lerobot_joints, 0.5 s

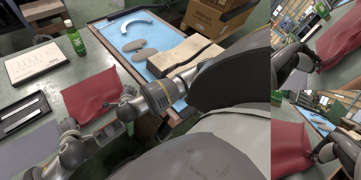R joints 48 45 -86 120 -12 -102 133, 479 -183 770, 38 0 -93, 61 -75 25, 0, tips 9 30 105, 15 40 105, 4 41 105, -10 38 102, -23 39 92. L joints 31 35 -69 120 -26 -76 78, 474 65 771, 31 0 -95, -95 0 -31, 0, tips 12 -30 105, 20 -42 106, 4 -42 105, -10 -39 102, -23 -40 92. Torso joints 222. Camera 189 -41 1308, 44 -32 -84, -59 -81 0
{"right_j1.pos": 48.3, "right_j2.pos": 44.5, "right_j3.pos": -86.3, "right_j4.pos": 119.7, "right_j5.pos": -12.2, "right_j6.pos": -101.8, "right_j7.pos": 133.0, "right_grip.pos": 0, "right_thumb_x.pos": 9.1, "right_thumb_y.pos": 30.1, "right_thumb_z.pos": 104.7, "right_index_x.pos": 14.8, "right_index_y.pos": 40.2, "right_index_z.pos": 104.6, "right_middle_x.pos": 4.1, "right_middle_y.pos": 41.0, "right_middle_z.pos": 105.3, "right_ring_x.pos": -10.4, "right_ring_y.pos": 38.0, "right_ring_z.pos": 101.9, "right_little_x.pos": -23.5, "right_little_y.pos": 39.5, "right_little_z.pos": 91.7, "left_j1.pos": 31.3, "left_j2.pos": 35.5, "left_j3.pos": -69.2, "left_j4.pos": 120.0, "left_j5.pos": -25.7, "left_j6.pos": -76.2, "left_j7.pos": 78.2, "left_grip.pos": 0, "left_thumb_x.pos": 12.1, "left_thumb_y.pos": -30.4, "left_thumb_z.pos": 105.0, "left_index_x.pos": 19.8, "left_index_y.pos": -42.2, "left_index_z.pos": 105.5, "left_middle_x.pos": 3.6, "left_middle_y.pos": -41.6, "left_middle_z.pos": 105.3, "left_ring_x.pos": -10.4, "left_ring_y.pos": -38.8, "left_ring_z.pos": 102.5, "left_little_x.pos": -23.2, "left_little_y.pos": -40.0, "left_little_z.pos": 92.0, "t1.pos": 222.5}

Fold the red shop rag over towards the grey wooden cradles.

{"right_j1.pos": 47.9, "right_j2.pos": 44.6, "right_j3.pos": -86.8, "right_j4.pos": 119.8, "right_j5.pos": -13.1, "right_j6.pos": -101.7, "right_j7.pos": 133.0, "right_grip.pos": 0, "right_thumb_x.pos": 15.0, "right_thumb_y.pos": 51.4, "right_thumb_z.pos": 96.3, "right_index_x.pos": 16.5, "right_index_y.pos": 28.6, "right_index_z.pos": 99.9, "right_middle_x.pos": 4.2, "right_middle_y.pos": 35.8, "right_middle_z.pos": 102.6, "right_ring_x.pos": -10.3, "right_ring_y.pos": 38.7, "right_ring_z.pos": 101.7, "right_little_x.pos": -23.4, "right_little_y.pos": 39.5, "right_little_z.pos": 91.7, "left_j1.pos": 30.9, "left_j2.pos": 35.5, "left_j3.pos": -69.4, "left_j4.pos": 120.0, "left_j5.pos": -26.1, "left_j6.pos": -76.2, "left_j7.pos": 78.3, "left_grip.pos": 1, "left_thumb_x.pos": 14.9, "left_thumb_y.pos": -51.8, "left_thumb_z.pos": 96.2, "left_index_x.pos": 16.9, "left_index_y.pos": -31.6, "left_index_z.pos": 101.2, "left_middle_x.pos": 4.3, "left_middle_y.pos": -36.3, "left_middle_z.pos": 102.7, "left_ring_x.pos": -10.4, "left_ring_y.pos": -39.4, "left_ring_z.pos": 102.4, "left_little_x.pos": -23.2, "left_little_y.pos": -40.7, "left_little_z.pos": 91.9, "t1.pos": 222.4}
